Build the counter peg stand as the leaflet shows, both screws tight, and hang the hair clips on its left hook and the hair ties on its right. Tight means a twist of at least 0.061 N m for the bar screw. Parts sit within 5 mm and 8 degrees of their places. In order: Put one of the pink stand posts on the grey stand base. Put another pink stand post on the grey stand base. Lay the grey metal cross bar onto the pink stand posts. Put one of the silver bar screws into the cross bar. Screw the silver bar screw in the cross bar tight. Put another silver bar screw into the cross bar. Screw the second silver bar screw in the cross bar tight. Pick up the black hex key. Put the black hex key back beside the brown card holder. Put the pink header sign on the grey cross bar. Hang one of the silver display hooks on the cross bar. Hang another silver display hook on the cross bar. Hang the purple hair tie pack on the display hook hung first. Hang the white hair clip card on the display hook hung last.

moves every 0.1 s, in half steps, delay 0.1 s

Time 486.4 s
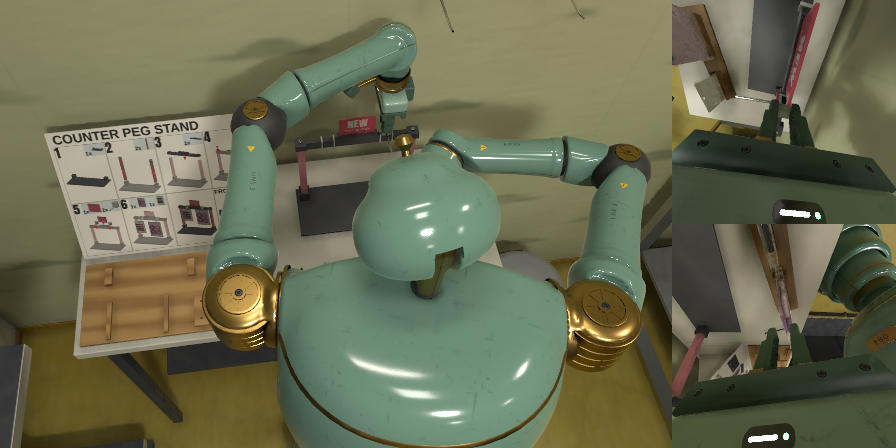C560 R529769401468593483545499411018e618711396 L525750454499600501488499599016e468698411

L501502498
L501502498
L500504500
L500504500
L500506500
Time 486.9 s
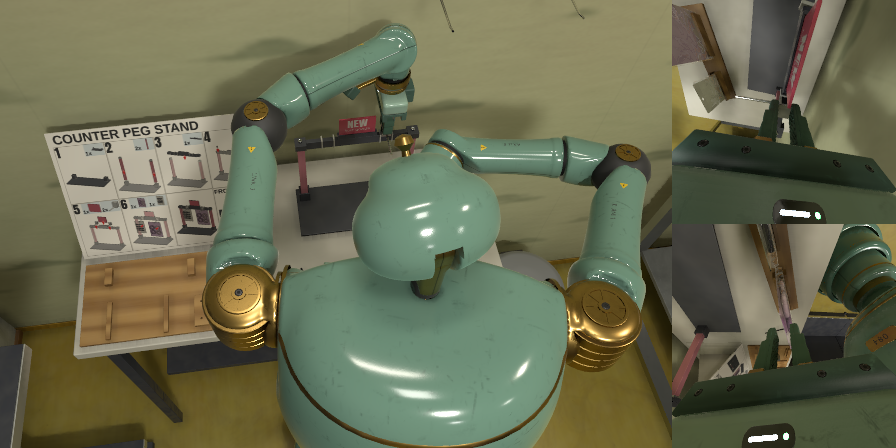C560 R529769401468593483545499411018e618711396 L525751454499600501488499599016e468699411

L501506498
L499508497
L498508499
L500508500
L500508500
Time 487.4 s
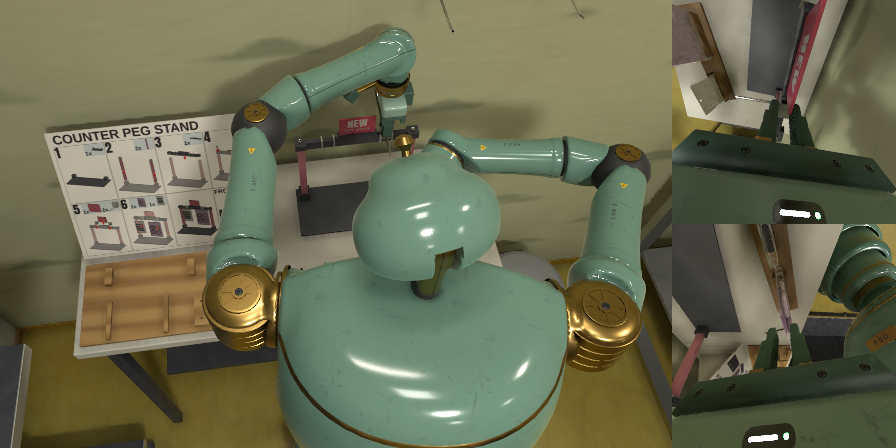C560 R529769401468593483545499411018e618711396 L525754454499600500488499599016e468700412

L501508498
L501506498
L500506500
L500506500
L501506498
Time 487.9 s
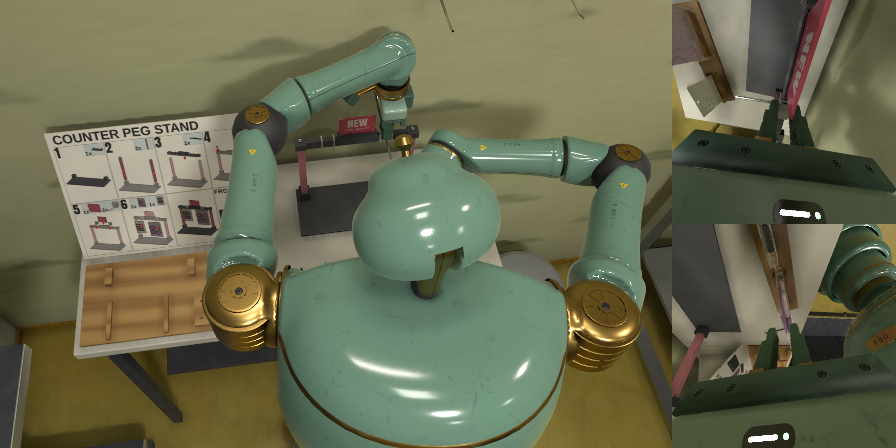C560 R529769401468593483545499411018e618711396 L525756454499600500488500599016e468701412

L501504498
L498504499
L500504500
L500498500
hold
hold
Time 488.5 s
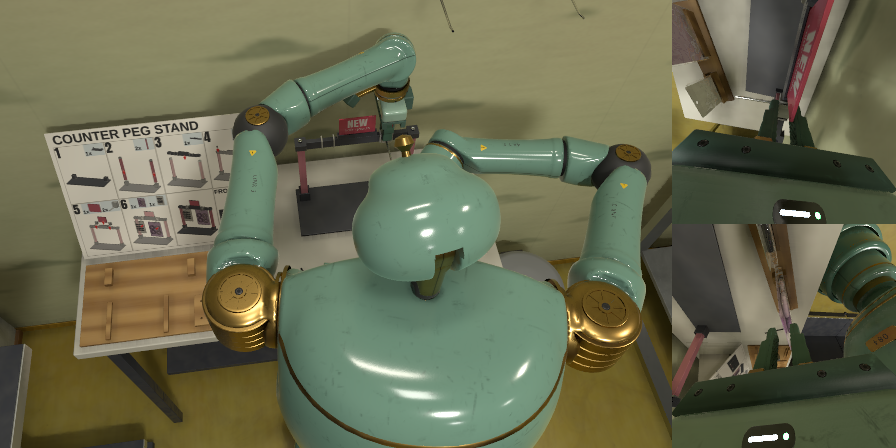C560 R529769401468593483545499411018e618711396 L526757454499600501488499599016e468702412

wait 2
L501500498
L501500498500500500515
L499500497500500500511
hold
L500498500
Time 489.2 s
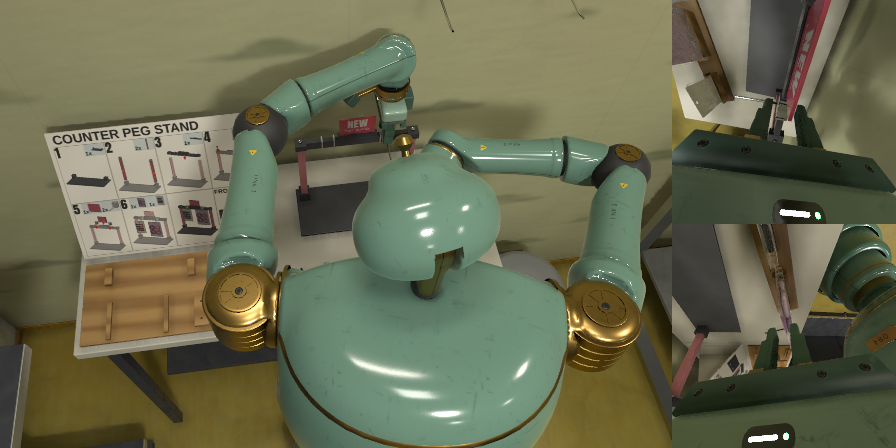C560 R529769401468593483545499411018e618711396 L526757454499600500488499599027e468702412

hold
hold
hold
L499492497
L498484499
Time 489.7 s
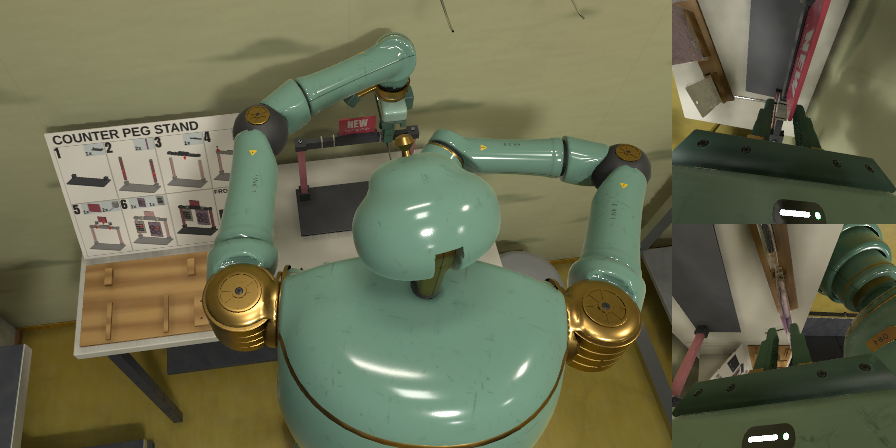C560 R529769401468593483545499411018e618711396 L526757454499600500488499599027e468702412

L500474500
L501470496
L501468484
L503468471
L502474459
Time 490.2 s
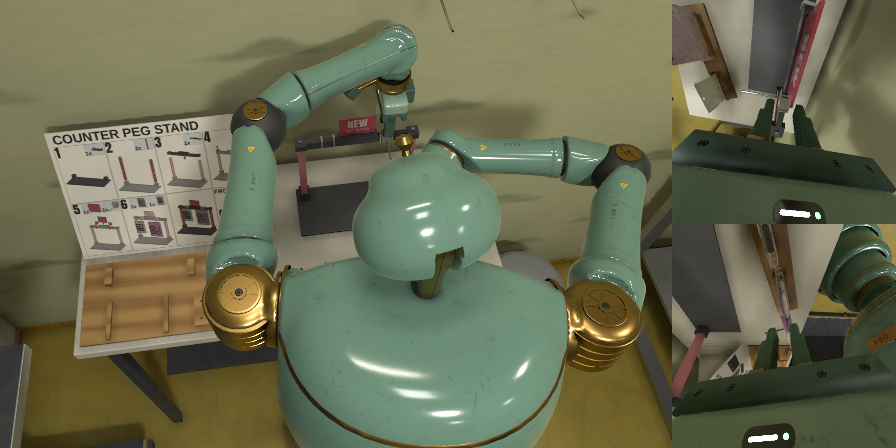C560 R529769401467593483545499411018e618711396 L526750453499600501488499599027e467698411

L498478453
L483484455
L468490463
L464496476
L464496487498498499500
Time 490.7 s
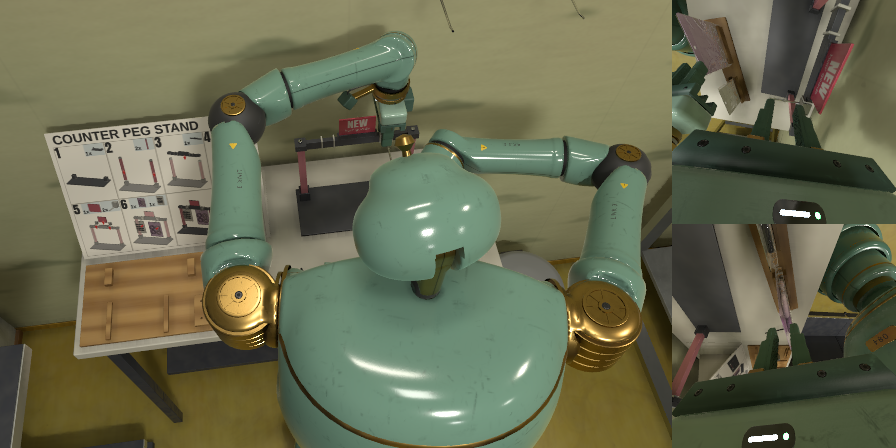C560 R529769401467593483545499411018e618711396 L522745442499600501488499599027e458694411

L453498489500494500500
L440498485500490500500
L429498480498484499500
L426502475497478501505
L429506473499474502500
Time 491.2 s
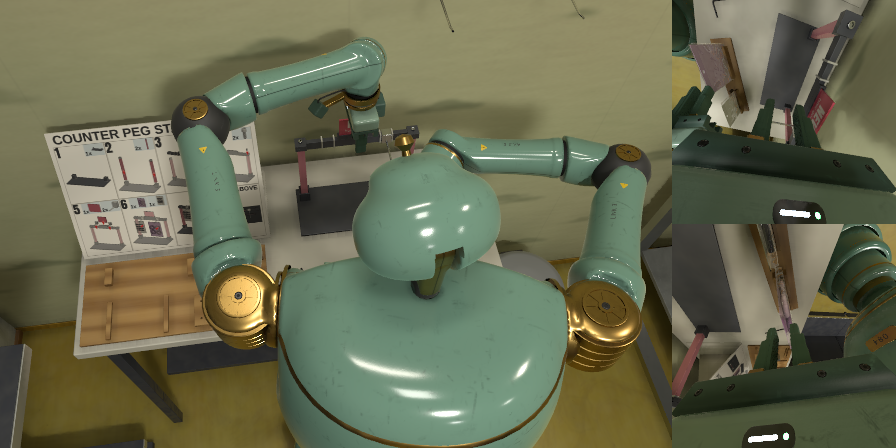C560 R529769401467593483545499411018e618711396 L508744438500600501480499598027e443693407

L433510475500470500500
L437510474500468500500
L438512470497468501500
L443514469497470501500
L446516471500470500500
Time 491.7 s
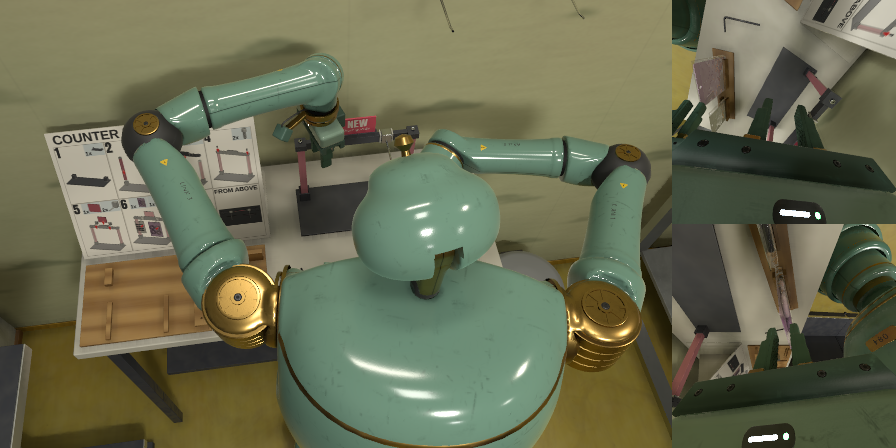C560 R529769401467593483545499411018e618711396 L490747431500600501454499589032e426692399

L451516470500468500500
L453516469498468499500
L455518469497470501500
L458520468500470500500
L458522466500470500500
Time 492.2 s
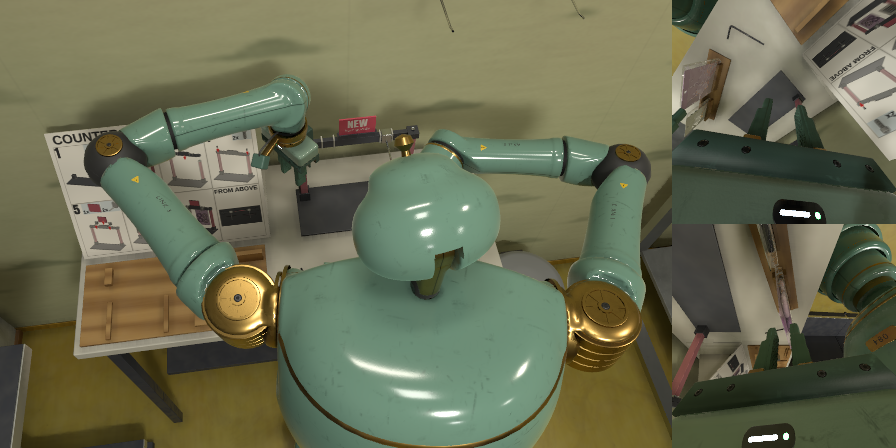C560 R529769401467593483545499411018e618711396 L477752423499600500431499572032e413693390

L459522464500470500500
L461524465500470500500
L463526463497470501500
L465526464497470501500
L467528464500468500500
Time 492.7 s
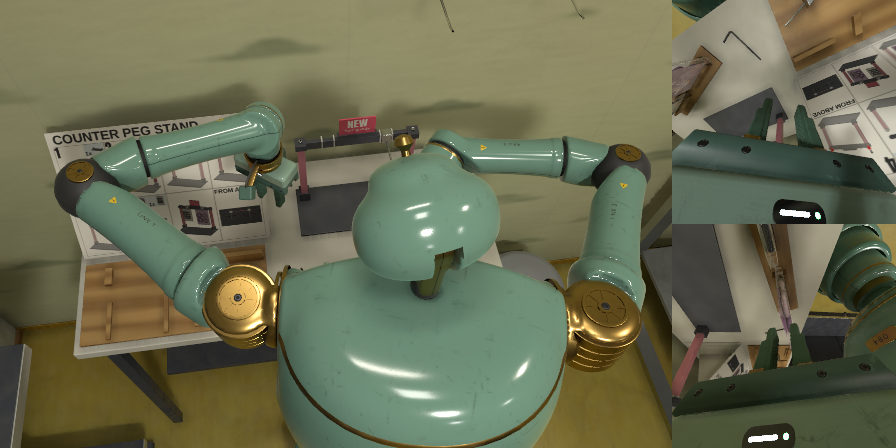C560 R529769401467593483545499411018e618711396 L466759414499600500413499549032e403696379

L468528463500468500500
L468528463500470500500
L471528466500470500500
L475530467500470500500
L477530467500470500500
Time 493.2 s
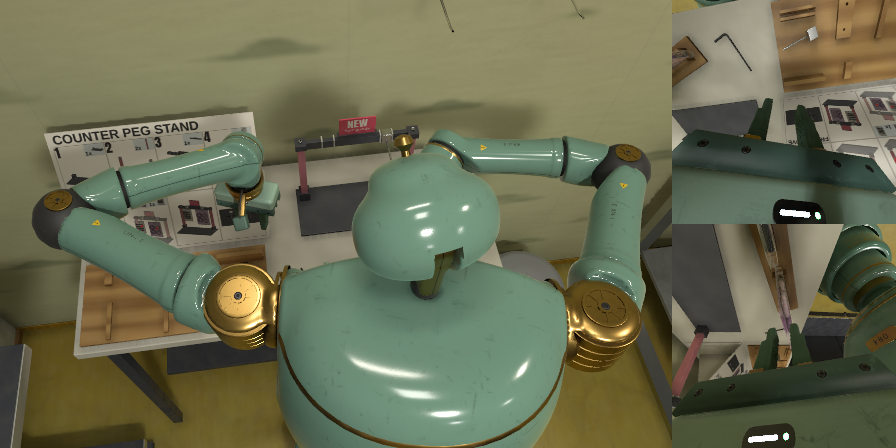C560 R529769401467593483545499411018e618711396 L458766404500600500402499522032e396700368

L477528467500470500500
L477528467500470500500
L479530468500468500500
L480530471500470500500
L482530471500470500500
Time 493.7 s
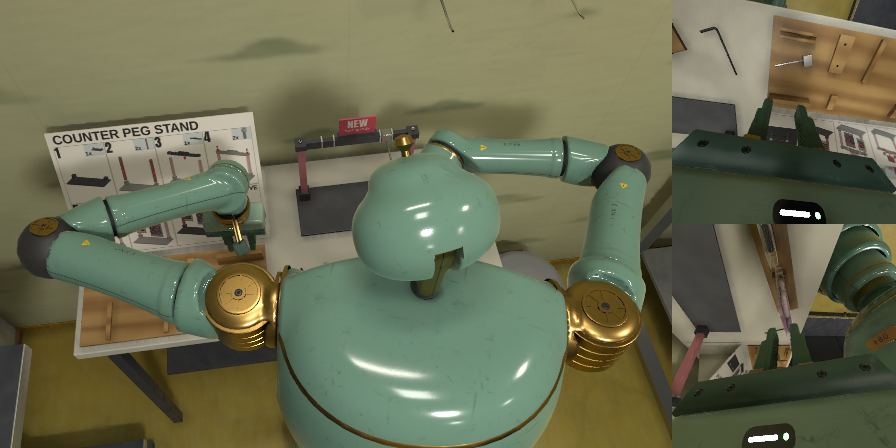C560 R529769401467593483545499411018e618711396 L452775396500600500400500493032e392704358

L482532469500470500500
L482536469500470500500
L482544471500470500500
L482548471500472500500
L483554474500484500500
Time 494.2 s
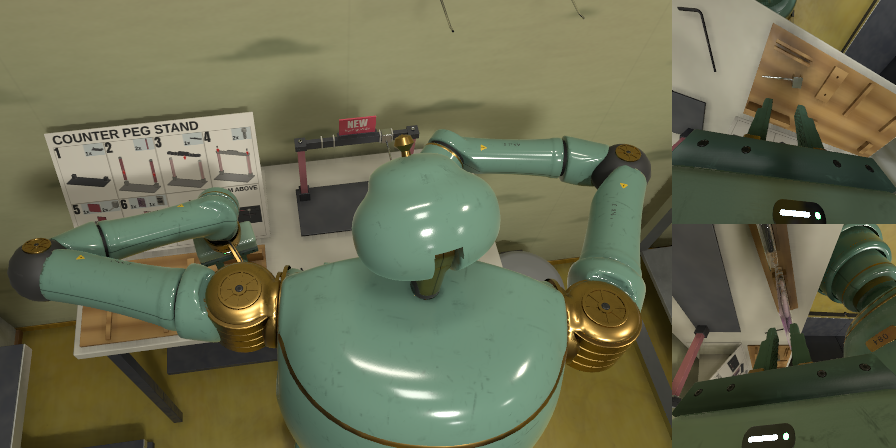C560 R529769401467593483545499411018e618711396 L447785388500600500406500465032e390706350

L486556477
L491546482
L493532489500500500500
L498516493
hold
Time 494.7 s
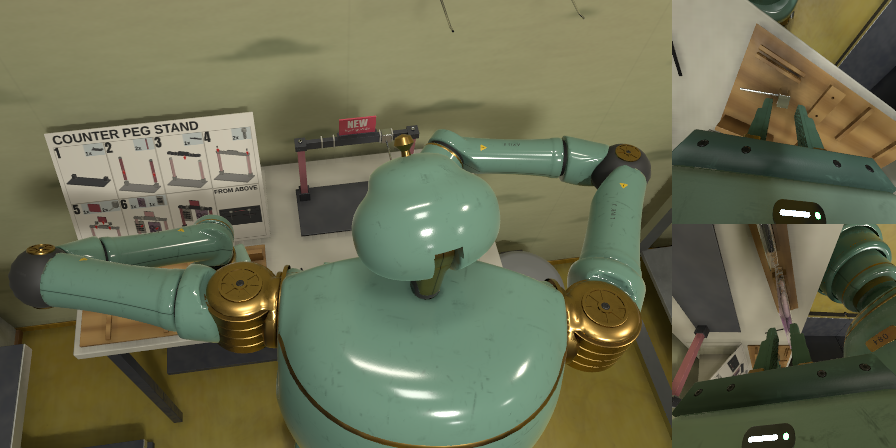C560 R529769401468593483545499411018e618711396 L443798383499600500409499458032e390708349

hold
hold
L500500500
L502502501
L503504499
L503506499
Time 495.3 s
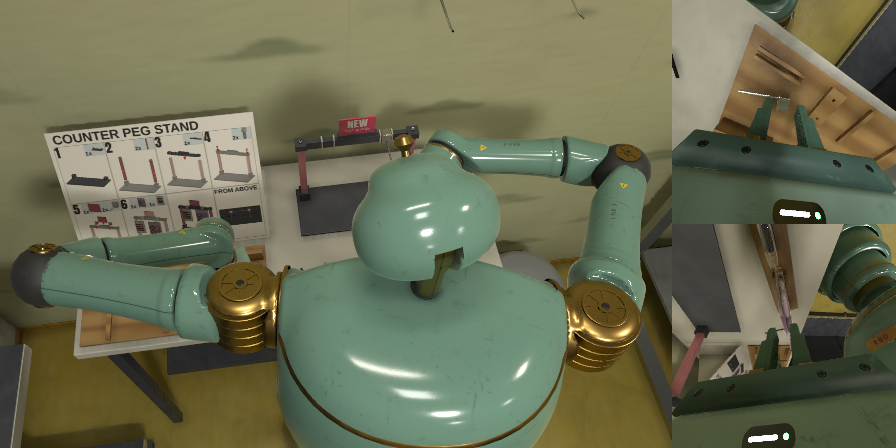C560 R529769401468593483545499411018e618711396 L444799383500600500409500458032e390708349

L503508499500498500500
L503508499
L503508499
L501508498
L500508500
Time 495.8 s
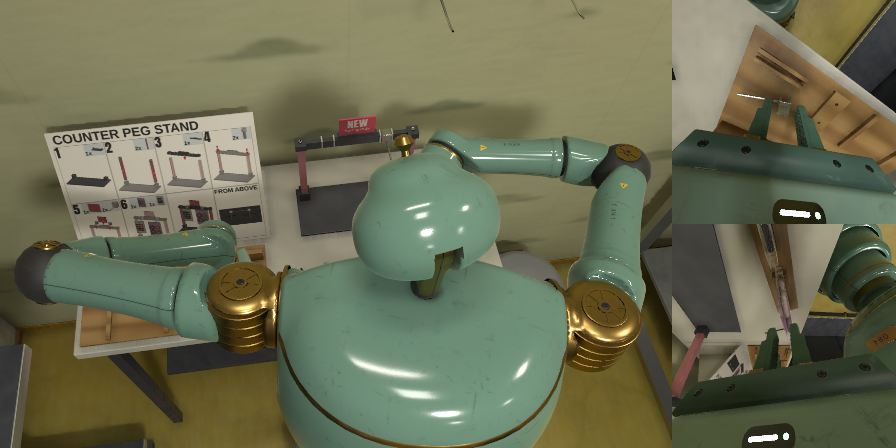C560 R529769401468593483545499411018e618711396 L444801383499600500409499458032e390709351

L500508500
hold
L501502498
L500502500
hold
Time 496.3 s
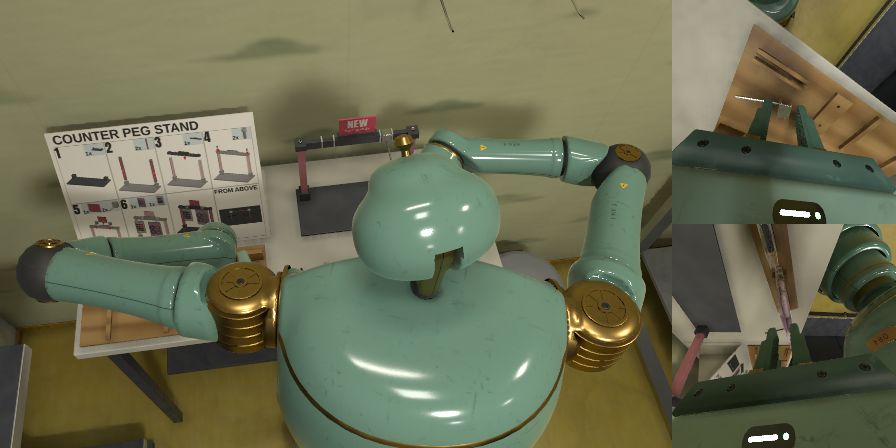C560 R529769401468593483545499411018e618711396 L444803383500600500409499458032e391710352

hold
hold
L501498498500500500468
hold
hold
hold
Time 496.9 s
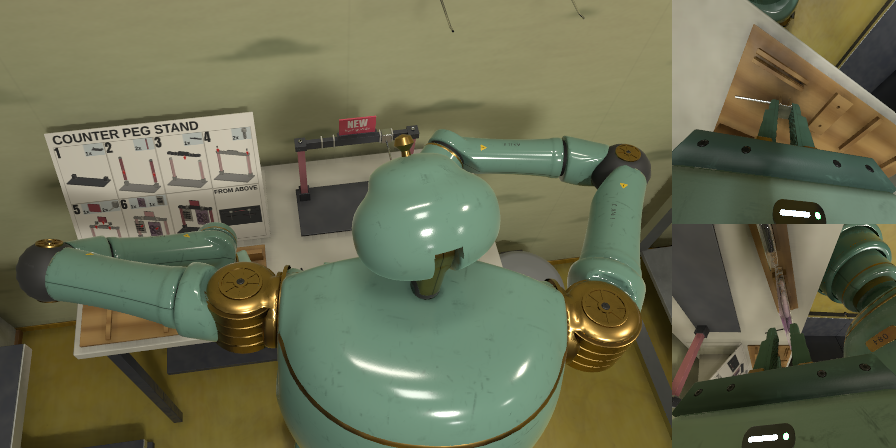C560 R529769401468593483545499411018e618711396 L444803383500600500409499458016e391710352

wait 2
L500492500
L500484500
L501476503500502500500
L503468503500506500500
L504456508500510500500
L505448512500514500500
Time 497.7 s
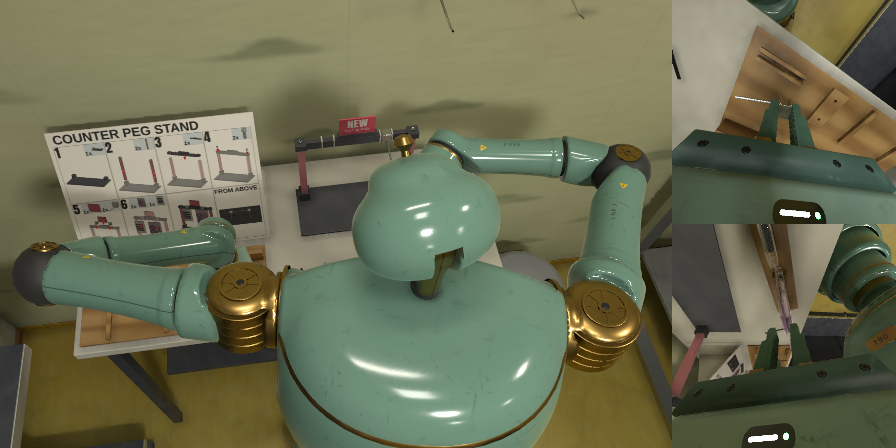C560 R529769401468593483545499411018e618711396 L444798383500600500409500459016e390708350

L510448516500522500500
L513452519500528500500
L514456521500530500500
L516460522500530500500
L518464522500530500500
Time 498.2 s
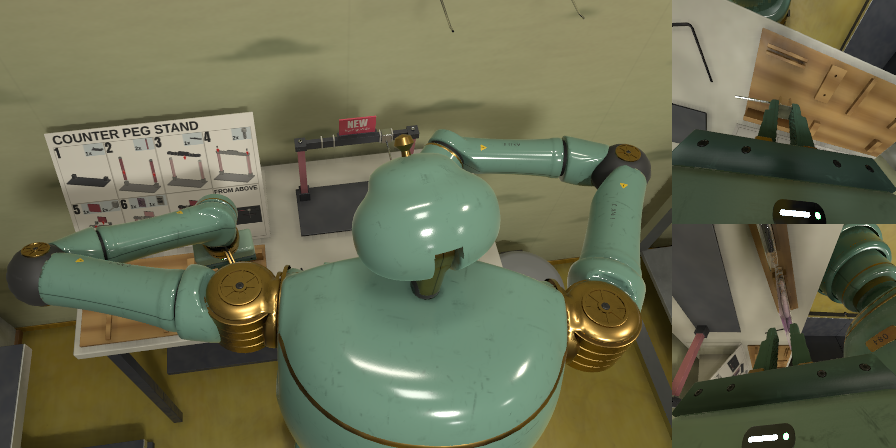C560 R529769401468593483545499411018e618711396 L447785388500600500402500480016e390706349

L520466523500530500500
L521468526500530500500e509488537
L523470526500530500500
L523470526500528500500
L523472526500528500500
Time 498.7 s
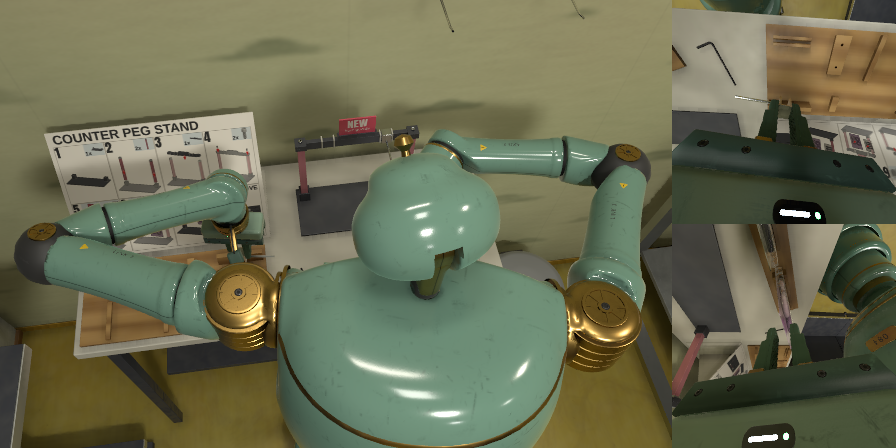C560 R529769401468593483545499411018e618711396 L452776394500600500400500508016e392704357

L523470528500530500500
L523470526500530500500
L525468529500530500500
L525466529500530500500
L526464529500530500500
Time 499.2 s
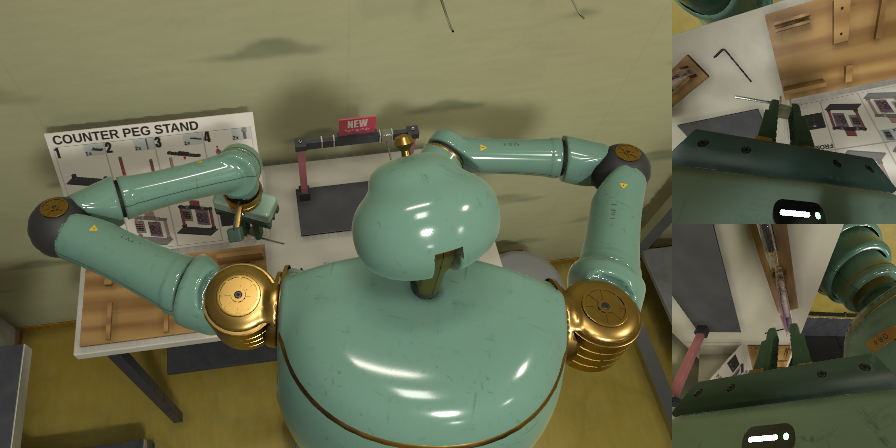C560 R529769401468593483545499411018e618711396 L458768402500600500406500535016e396701367

L526464529500528500500
L528464532500528500500
L532464533502530501500
L533466534502530501500
L533468534500530500500
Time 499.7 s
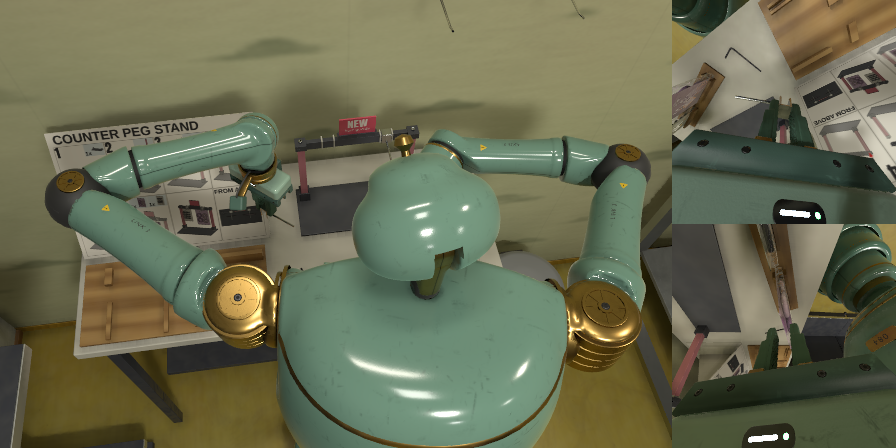C560 R529769401468593483545499411018e618711396 L466758410500600500420500560016e402696377

L533470536500530500500
L531472535500530500500
L531474535500528500500
L535476536503528499500
L535480536503530499500
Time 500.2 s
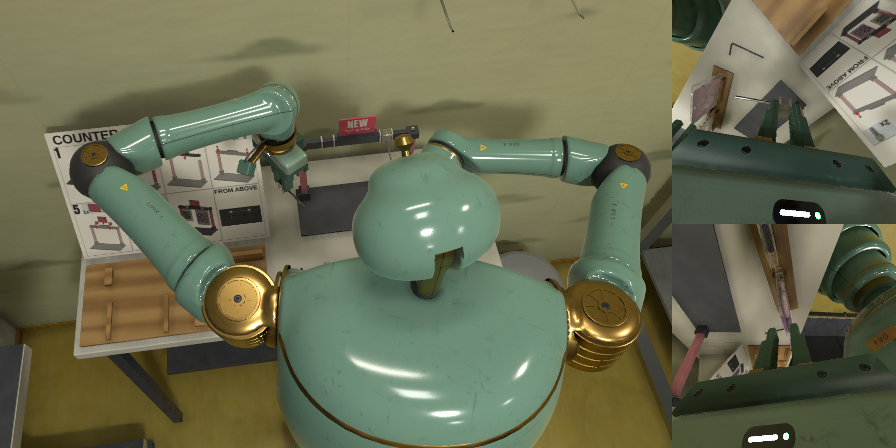C560 R529769401468593483545499411018e618711396 L474750420500600500440500580016e410693387

L535484536500530500500
L537488537500530500500
L539490537502530501500
L540490540502528501500
L539492542502528501500
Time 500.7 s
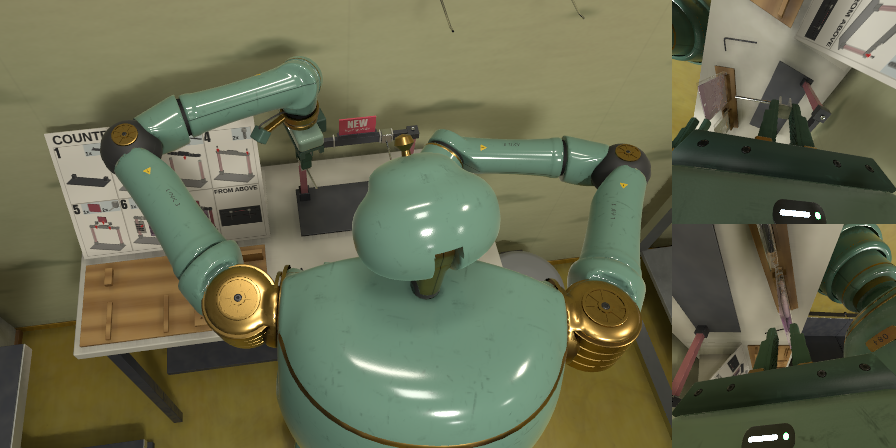C560 R529769401468593483545499411018e618711396 L484746430500600500465500594016e421692396

L536494545503530499500
L531496549501528498500
L523504553500516500500
L516512555502506501500
L509516545
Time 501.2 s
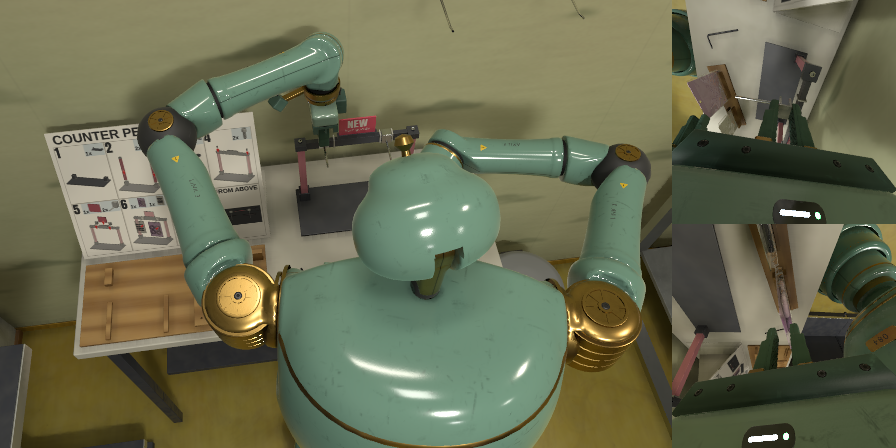C560 R529769401468593483545499411018e618711396 L493745443500600499488501599016e434694404

L504516528
L501510511
L499502502
hold
hold
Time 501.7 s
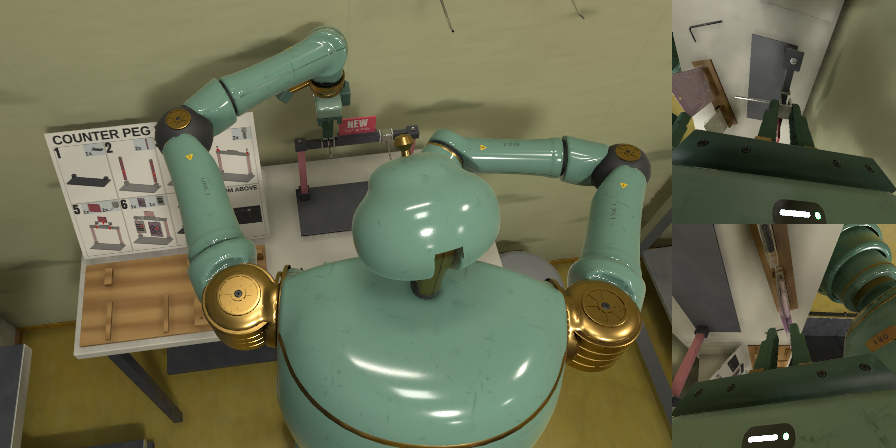C560 R529769401468593483545499411018e618711396 L495749450500600501489499599016e438697406

hold
L501500498
L501502498
L501504498
L501504498
L501504498
L500504500
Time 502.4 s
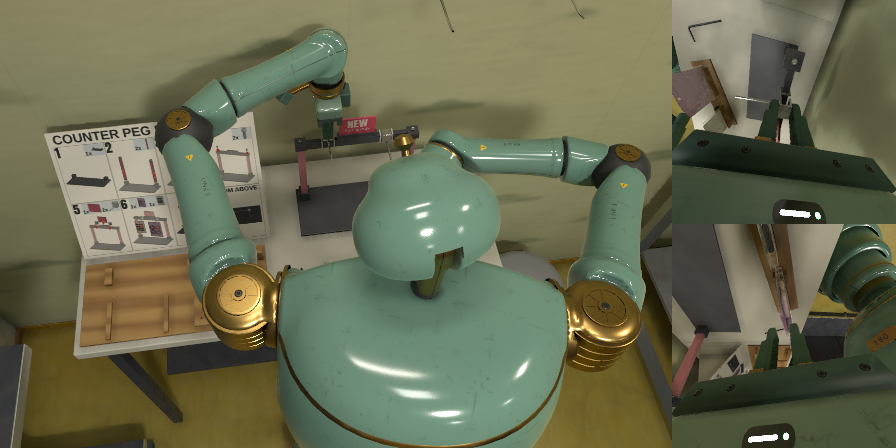C560 R529769401468593483545499411018e618711396 L495750450500600501489499599016e438697406

L500504500
hold
L499502497
L499502497
L500502500
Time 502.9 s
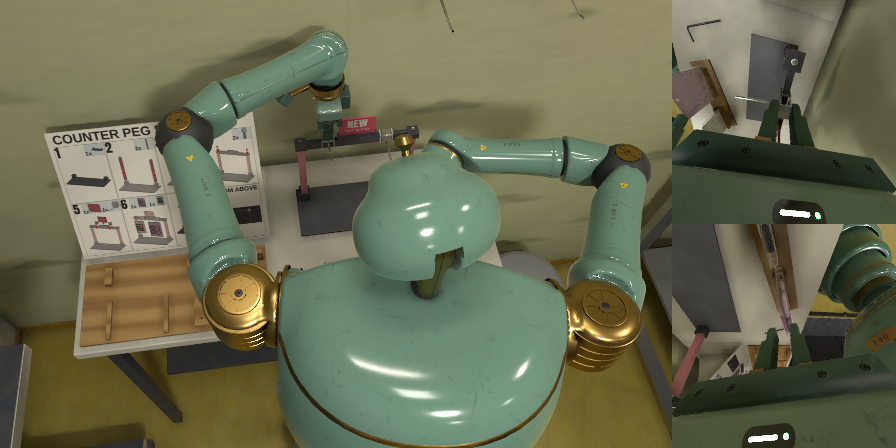C560 R529769401468593483545499411018e618711396 L495751450500600501489499599016e438698406

L500502500
L501504498
L501504498
L501506498
L500508500
